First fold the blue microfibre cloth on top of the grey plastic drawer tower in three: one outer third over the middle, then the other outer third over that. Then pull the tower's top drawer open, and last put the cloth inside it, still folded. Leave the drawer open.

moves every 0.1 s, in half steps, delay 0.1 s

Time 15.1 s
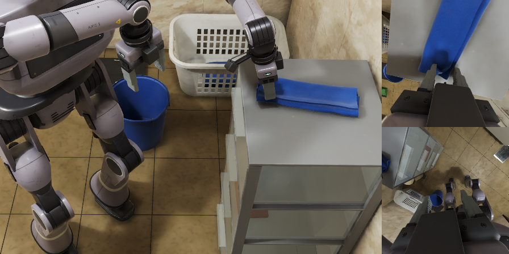C550 R484715463513599511430517431059e420652415 L563752491524597503510500400043e531710559

R546556503522506471500 L504456511500514500500
R547556505522506471500 L506468522499520498500
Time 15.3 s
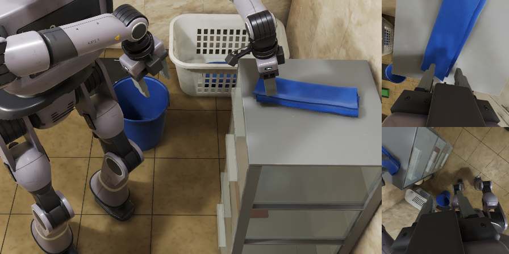C550 R489721464524595518431530434056e420657411 L563747492524597502506500400050e531708559

R547554505522506471500e500542472 L506482526499524498500
R548554502522506471500e500542477 L504490523499520498500
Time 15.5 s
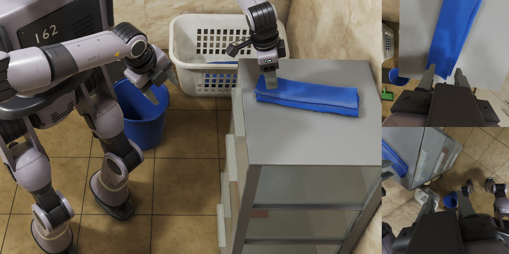C550 R494727464534590526433542439056e420661407 L564744495526597499498500400050e531707562

R547554500522506471500e502544480 L504494514500512500500
R545554501522506471500 L502498508500506500500
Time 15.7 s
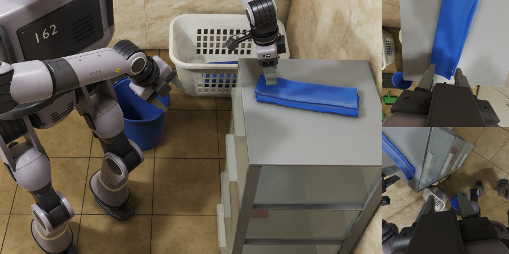C550 R500732464544584532437554444056e420666405 L564743497526597497491500400050e530705565

R545552501522506471500 L501500502
R547552500522506471500
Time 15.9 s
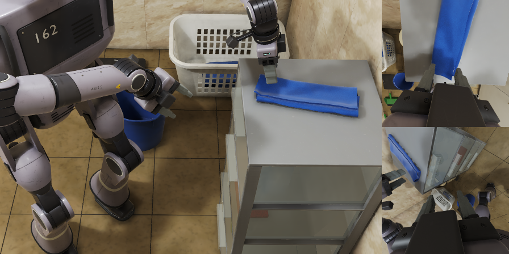C550 R504738465553576537442565451056e421671403 L564743497526597497490500401050e530705567

R546550503524506470500
R544550504524504470500
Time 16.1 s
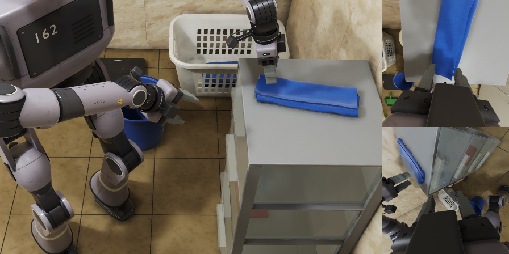C550 R509743465562567542448574458056e422677402 L564743497526597497489500401050e530705567

R544550504522504471500
R545550501522506471500
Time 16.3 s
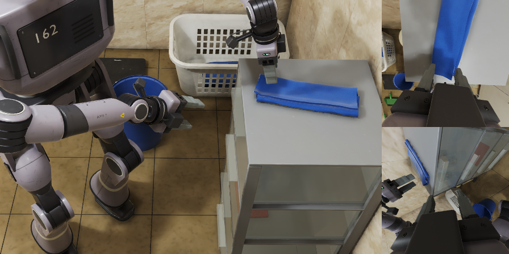C550 R514749465569556547456583466056e423687401 L564743497526597497490500401050e530705567

R546550499522508471500
R547552498522508471500
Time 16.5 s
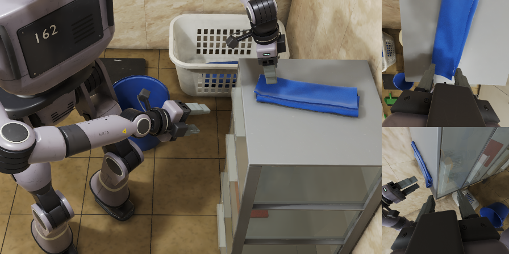C550 R519754466575544550465590474056e421702400 L564743497526597497490500401050e530705567

R551548500519506473500
R553544503515506477500
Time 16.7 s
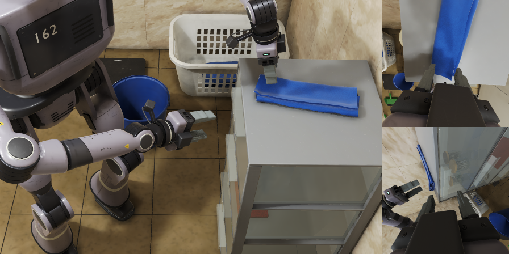C550 R524759465580532551473595482056e420716404 L564743497526597497490500401050e530705567

R555534507510504485500
R550526510507504491500
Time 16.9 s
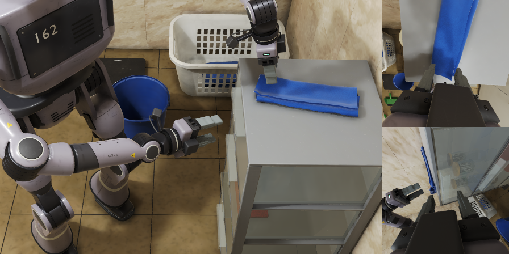C550 R529764466583523551480597487056e422723409 L564743497526597497490500401050e530705567

R547516509e536504553
R543514510e536498553
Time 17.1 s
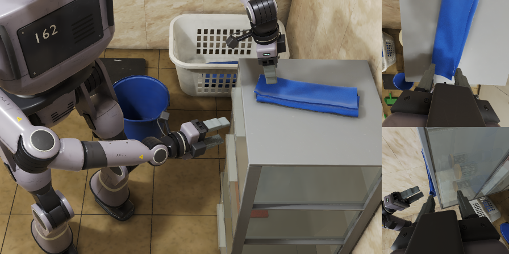C550 R535766467584520550483598490056e426724415 L564743497526597497490500401050e530705567

R538510510e535494551
R530508508e527494542
